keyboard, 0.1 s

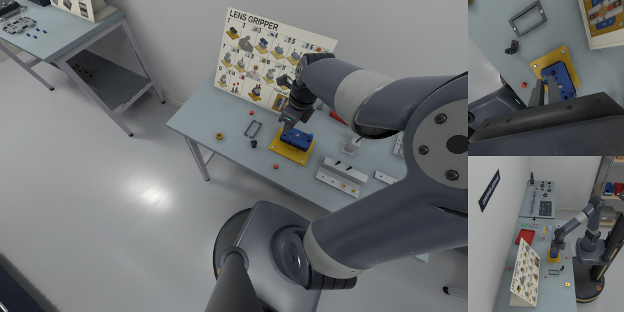R 185 492 346, 1 100 0, 64 -1 77, 10. Base. Head 30 64. Camera 611, 0 90 44, 100 0 0

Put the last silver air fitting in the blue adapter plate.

> f2 x10
